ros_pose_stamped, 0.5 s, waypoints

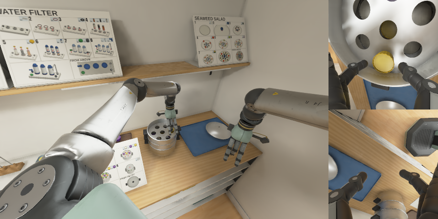R 619 -33 281, 0 0 -100, -100 -5 0, 62, tips 0 -41 145, 23 100 132, 0 39 146, -23 100 132. L 632 358 193, -14 -15 -98, 69 70 -21, 58, tips 0 38 145, 23 -98 133, 0 -37 147, -23 -102 129. Base. Head 36 35. Camera 129 53 770, 66 47 -58, 58 -81 0
right_pose: {position: {x: 0.6185, y: -0.0326, z: 0.2810}, orientation: {x: -0.724, y: 0.690, z: 0.003, w: 0.000}}
right_gripper: {position: 0.0616}
right_thumb: {thumb_x: 0.0000, thumb_y: -0.0406, thumb_z: 0.1451}
right_index: {index_x: 0.0230, index_y: 0.0996, index_z: 0.1319}
right_middle: {middle_x: 0.0000, middle_y: 0.0387, middle_z: 0.1462}
right_ring: {ring_x: -0.0230, ring_y: 0.0996, ring_z: 0.1319}
left_pose: {position: {x: 0.6318, y: 0.3581, z: 0.1927}, orientation: {x: -0.377, y: -0.920, z: 0.096, w: 0.039}}
left_gripper: {position: 0.0580}
left_thumb: {thumb_x: 0.0000, thumb_y: 0.0384, thumb_z: 0.1447}
left_index: {index_x: 0.0230, index_y: -0.0978, index_z: 0.1335}
left_middle: {middle_x: 0.0000, middle_y: -0.0373, middle_z: 0.1466}
left_ring: {ring_x: -0.0230, ring_y: -0.1022, ring_z: 0.1291}
base: {forward: 0.0000, left: 0.0000, turn_left: 0.000}
head: {pan: 0.621, tilt: 0.618}

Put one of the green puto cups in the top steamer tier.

right_pose: {position: {x: 0.6183, y: -0.0327, z: 0.2810}, orientation: {x: -0.723, y: 0.690, z: 0.003, w: 0.001}}
right_thumb: {thumb_x: 0.0000, thumb_y: -0.0405, thumb_z: 0.1452}
right_index: {index_x: 0.0230, index_y: 0.1025, index_z: 0.1290}
right_ring: {ring_x: -0.0230, ring_y: 0.1025, ring_z: 0.1290}
left_pose: {position: {x: 0.6011, y: 0.3572, z: 0.2149}, orientation: {x: -0.300, y: -0.948, z: 0.099, w: 0.031}}
left_gripper: {position: 0.0586}
left_thumb: {thumb_x: 0.0000, thumb_y: 0.0388, thumb_z: 0.1447}
left_index: {index_x: 0.0230, index_y: -0.1024, index_z: 0.1290}
left_middle: {middle_x: 0.0000, middle_y: -0.0378, middle_z: 0.1466}
left_ring: {ring_x: -0.0230, ring_y: -0.1024, ring_z: 0.1289}
base: {forward: 0.0000, left: 0.0001, turn_left: 0.000}
head: {pan: 0.619, tilt: 0.619}
